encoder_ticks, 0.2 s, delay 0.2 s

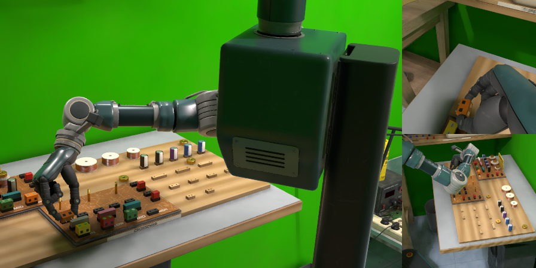R joints 41 35 -50 86 92 -71 -22, 484 -34 82, -43 23 -87, 47 88 0, 13, tips 15 26 124, 15 64 125, 7 45 63, -10 42 56, -22 41 51. Torso joints 786. Base. Camera -150 931 705, 31 -88 -36, -94 -35 4
2520,2449,1482,3030,3098,1240,1800,13,15,26,124,15,64,125,7,45,63,-10,42,56,-22,41,51,786,0,0,2048

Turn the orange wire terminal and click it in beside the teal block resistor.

2430,2624,1477,3325,2859,1374,1890,0,17,46,119,18,45,119,7,45,63,-10,42,56,-21,41,51,786,0,0,2048
